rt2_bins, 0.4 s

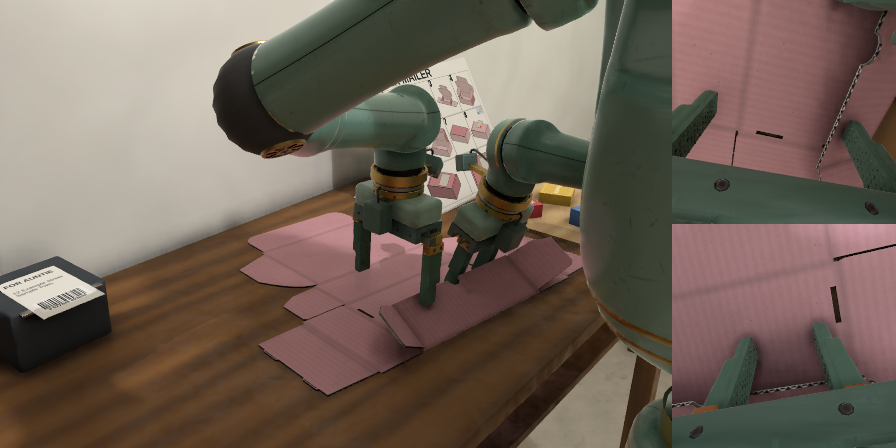R 378 -65 17, 35 0 -94, -2 -100 0, 50. L 400 63 44, 2 0 -100, -100 3 -2, 110. Base. Camera -165 675 463, 69 -62 -38, -67 -74 0

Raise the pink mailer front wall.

0 128 128 128 128 128 128 139 128 128 128 128 128 128 0 128 128 128
